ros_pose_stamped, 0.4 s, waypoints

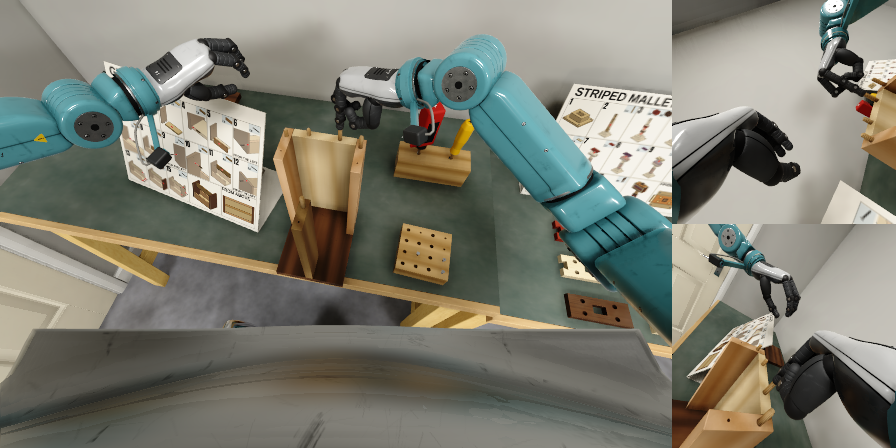R 494 -11 1104, 12 33 -94, 57 75 34, 0, tips 21 45 80, 18 48 125, 6 44 74. L 545 171 1154, 64 -42 -65, -33 62 -71, 21, tips 15 -29 124, 21 -65 126, 4 -65 126. Base. Head 0 62. Camera 95 0 1479, 47 0 -88, 0 -100 0
right_pose: {position: {x: 0.4935, y: -0.0109, z: 1.1044}, orientation: {x: 0.303, y: 0.936, z: 0.177, w: 0.008}}
right_gripper: {position: 0.0000}
right_thumb: {thumb_x: 0.0213, thumb_y: 0.0445, thumb_z: 0.0800}
right_index: {index_x: 0.0176, index_y: 0.0478, index_z: 0.1246}
right_middle: {middle_x: 0.0059, middle_y: 0.0438, middle_z: 0.0745}
left_pose: {position: {x: 0.5452, y: 0.1713, z: 1.1540}, orientation: {x: -0.289, y: 0.861, z: -0.328, w: 0.259}}
left_gripper: {position: 0.0207}
left_thumb: {thumb_x: 0.0149, thumb_y: -0.0290, thumb_z: 0.1244}
left_index: {index_x: 0.0210, index_y: -0.0646, index_z: 0.1256}
left_middle: {middle_x: 0.0041, middle_y: -0.0649, middle_z: 0.1257}
base: {forward: 0.0000, left: 0.0000, turn_left: 0.000}
head: {pan: 0.000, tilt: 1.084}

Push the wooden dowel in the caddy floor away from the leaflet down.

right_pose: {position: {x: 0.4929, y: -0.0122, z: 1.0992}, orientation: {x: 0.304, y: 0.936, z: 0.176, w: 0.009}}
right_thumb: {thumb_x: 0.0213, thumb_y: 0.0446, thumb_z: 0.0799}
right_index: {index_x: 0.0173, index_y: 0.0472, index_z: 0.1245}
right_middle: {middle_x: 0.0059, middle_y: 0.0438, middle_z: 0.0743}
left_pose: {position: {x: 0.5454, y: 0.1710, z: 1.1541}, orientation: {x: -0.288, y: 0.861, z: -0.329, w: 0.260}}
left_gripper: {position: 0.0209}
left_thumb: {thumb_x: 0.0147, thumb_y: -0.0288, thumb_z: 0.1244}
left_index: {index_x: 0.0209, index_y: -0.0647, index_z: 0.1258}
left_middle: {middle_x: 0.0042, middle_y: -0.0648, middle_z: 0.1258}
base: {forward: 0.0001, left: -0.0001, turn_left: 0.001}
